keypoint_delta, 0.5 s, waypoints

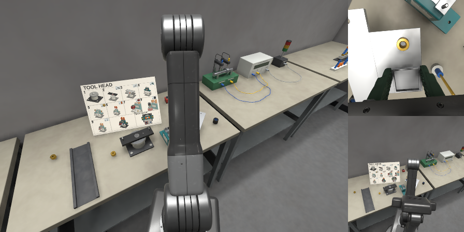R 68 608 659, 0 100 0, -93 0 36, 46. Base. Camera 736, 0 68 73, 100 0 0

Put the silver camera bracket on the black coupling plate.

R449466449494499535508500463 B500500500
